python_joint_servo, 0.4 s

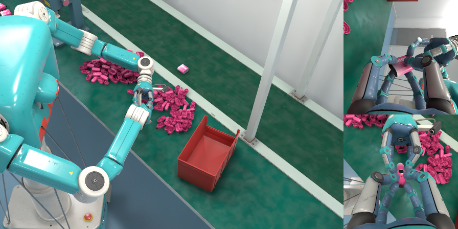R joints 60 22 -64 88 77 -51 111, 440 91 127, 2 69 -72, 72 -51 -47, 16, tips 0 -12 120, 16 0 123, 0 17 123, -14 0 122. L joints 23 33 -27 81 -62 66 -43, 440 122 101, 0 -98 -19, 71 -13 69, 21, tips 0 17 121, 19 0 123, 0 -17 123, -17 0 122. Torso joints 449. Camera 539 -938 1376, 1 64 -77, 100 2 3
right.servo_j([1.056, 0.382, -1.112, 1.531, 1.344, -0.893, 1.934])
right.gripper.move(0.016)
right.move_thumb(0.000, -0.012, 0.120)
right.move_index(0.016, 0.000, 0.123)
right.move_middle(0.000, 0.017, 0.123)
right.move_ring(-0.014, 0.000, 0.122)
left.servo_j([0.397, 0.570, -0.470, 1.417, -1.082, 1.156, -0.753])
left.gripper.move(0.021)
left.move_thumb(0.000, 0.017, 0.121)
left.move_index(0.019, 0.000, 0.123)
left.move_middle(0.000, -0.017, 0.123)
left.move_ring(-0.017, 0.000, 0.122)
torso.move(0.449)

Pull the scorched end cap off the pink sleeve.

right.servo_j([1.045, 0.366, -1.132, 1.498, 1.329, -0.892, 1.923])
right.gripper.move(0.001)
right.move_thumb(0.000, 0.013, 0.102)
right.move_index(-0.022, 0.000, 0.091)
right.move_middle(0.000, -0.020, 0.092)
right.move_ring(0.021, 0.000, 0.091)
left.servo_j([0.402, 0.575, -0.462, 1.445, -1.066, 1.156, -0.738])
left.gripper.move(0.006)
left.move_thumb(0.000, -0.010, 0.103)
left.move_index(-0.019, 0.000, 0.093)
left.move_middle(0.000, 0.021, 0.092)
left.move_ring(0.019, 0.000, 0.091)
